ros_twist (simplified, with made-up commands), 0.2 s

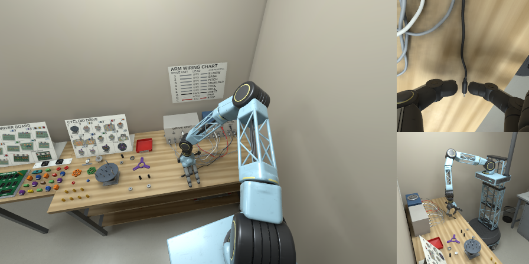R 646 55 41, -7 8 -99, -99 -14 6, 16, tips 0 -21 158, 30 123 158, 0 19 160, -30 125 156. Base. Camera 17 178 1074, 67 -22 -71, -31 -95 0

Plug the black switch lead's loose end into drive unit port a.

twist: {linear: {x: -0.010, y: 0.018, z: -0.051}, angular: {x: 0.00, y: 0.00, z: 0.00}}
gripper: {position: 0.016}
thumb: {thumb_x: 0.000, thumb_y: 0.000, thumb_z: 0.000}
index: {index_x: 0.000, index_y: 0.000, index_z: 0.000}
middle: {middle_x: 0.000, middle_y: 0.000, middle_z: 0.000}
ring: {ring_x: 0.000, ring_y: 0.000, ring_z: 0.000}
cmd_vel: {linear: {x: 0.000, y: 0.000}, angular: {z: 0.00}}
